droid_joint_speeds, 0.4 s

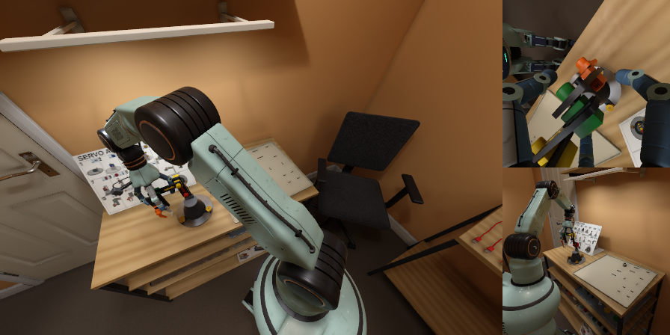R joints -11 39 76 6 78 24, 494 133 1009, -34 6 -94, 91 -25 -34, 86, tips 0 -51 147, 44 25 147, -44 26 147. Torso joints 302. Base. Head -48 48. Camera 23 151 1553, 45 -50 -74, -74 -67 0

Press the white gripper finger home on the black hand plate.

[-0.01, 0.03, 0.11, 0.01, -0.12, -0.01, 0.39, 0.000, 0.000, 0.000, 0.000, 0.000, 0.000, 0.000, 0.000, 0.000, 0.000, 0.000, 0.000, 0.000, 0.00, 0.00]
